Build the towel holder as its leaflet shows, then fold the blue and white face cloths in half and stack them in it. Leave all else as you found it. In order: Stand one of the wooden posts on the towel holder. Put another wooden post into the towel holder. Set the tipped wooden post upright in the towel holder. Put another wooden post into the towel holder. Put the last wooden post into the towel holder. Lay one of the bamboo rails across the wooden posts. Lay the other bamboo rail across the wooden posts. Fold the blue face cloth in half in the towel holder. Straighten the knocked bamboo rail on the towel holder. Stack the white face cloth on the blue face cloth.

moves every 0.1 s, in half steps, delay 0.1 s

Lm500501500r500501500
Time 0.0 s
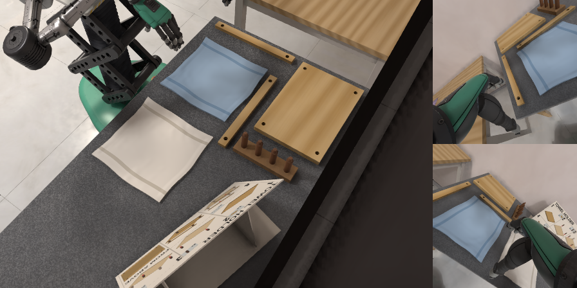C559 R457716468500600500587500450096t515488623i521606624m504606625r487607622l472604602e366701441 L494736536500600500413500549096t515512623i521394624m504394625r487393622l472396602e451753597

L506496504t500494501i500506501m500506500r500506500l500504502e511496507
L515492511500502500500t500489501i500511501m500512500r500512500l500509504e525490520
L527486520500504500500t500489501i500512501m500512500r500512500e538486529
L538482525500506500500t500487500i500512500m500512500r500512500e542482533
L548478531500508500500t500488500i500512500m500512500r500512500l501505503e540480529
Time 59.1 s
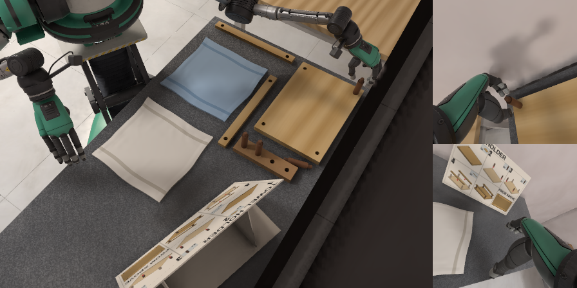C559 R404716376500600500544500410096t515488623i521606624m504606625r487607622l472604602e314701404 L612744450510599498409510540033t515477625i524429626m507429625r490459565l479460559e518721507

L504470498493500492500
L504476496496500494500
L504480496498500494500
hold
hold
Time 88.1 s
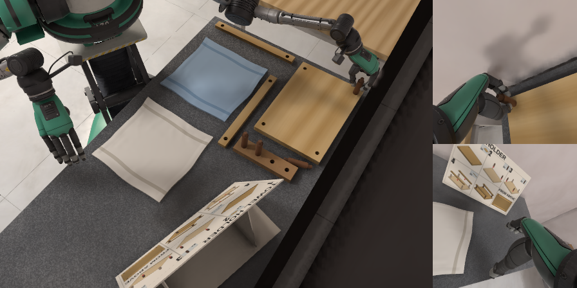C559 R404716376500600500544500410096t515488623i521606624m504606625r487607622l472604602e314701404 L612754449503600498408504539014t515469624i524439625m506440625r490457556l478458551e518721504

L500488502t500501500i500497500m500497500
L500478500t500503500i500497500m500497500
L500468500t500508500i500492500m500491500r500500503l501502502
L500464500r500501504l500501503
L498458500498500498500r501503505l501502506
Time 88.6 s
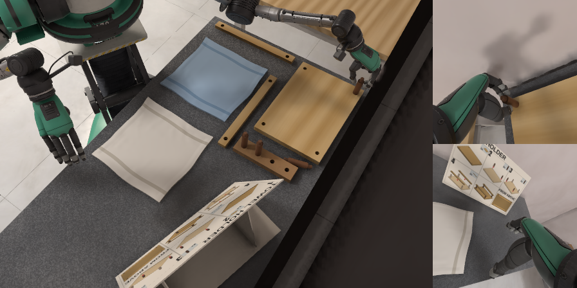C559 R404716376500600500544500410096t515488623i521606624m504606625r487607622l472604602e314701404 L612749449503600498408504539025t515473624i524433625m506433625r490457557l478459552e518720504

L496456500498500494500r500502506l500500504e505494516
L496460504497500490500t500501500r500500504l500501502
L498466504495500486500m501500500r500499503l500500502
L500474504495500484500r500500502
L500480502495500486500
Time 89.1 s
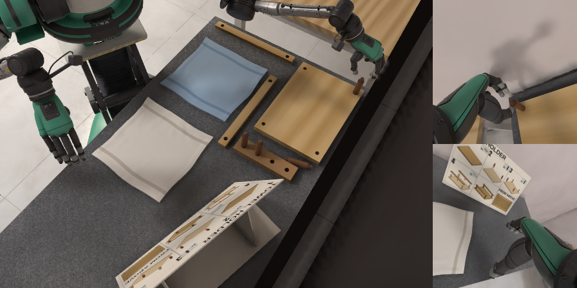C559 R404716376500600500544500410096t515488623i521606624m504606625r487607622l472604602e314701404 L612739450513599495409514539033t515477624i524429625m506429625r490459564l478460558e518720509

L500488502r500501501l500500501
Lr500500501
hold
Ll501500501
Lt501500500i500499500
Lt515495500i501489501m500495502r500500501
Lt541475492i502467497m500477504r500500517l500501506
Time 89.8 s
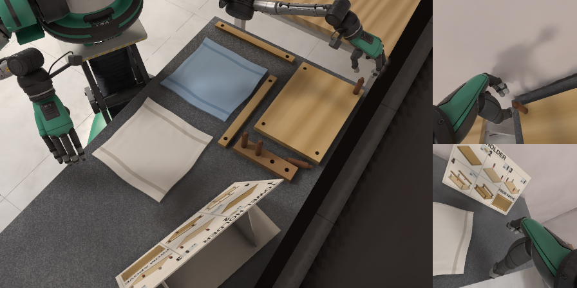C559 R404716376500600500544500410096t515488623i521606624m504606625r487607622l472604602e314701404 L612737450516599494409517539033t515477624i524429625m507429625r490460566l479460559e518721510

Lt551454477i502447487m499443496r496474548l497494528
Lt537439461i502442474m498429479r493422547l488462544
Lt502438454i500463479m498443474r492402518l480427527
Lt489460470i500483486r496423488l482424499
Lt491484487i500492493m499491494l493455487
